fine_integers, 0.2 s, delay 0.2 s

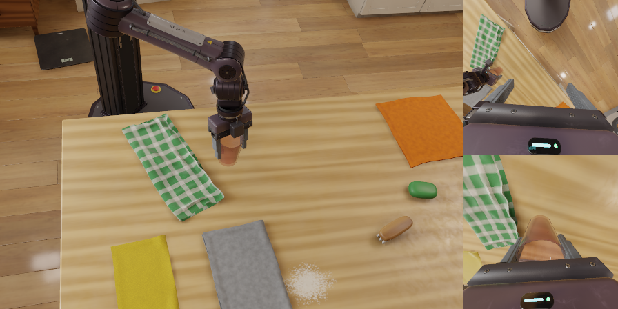R 624 -320 96, 19 -9 -98, 44 90 0, 71. L 511 -34 430, 0 0 -100, 0 100 0, 110. Camera 960 -1002 1101, -26 53 -80, 83 55 10
62367,-32011,9626,6615,28597,-643,7056,51098,-3425,43019,-19,-31404,-49,11000

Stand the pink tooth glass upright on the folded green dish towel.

54164,-37517,9947,6603,28664,-617,6458,51158,-3290,43000,-10,-31413,-22,11000
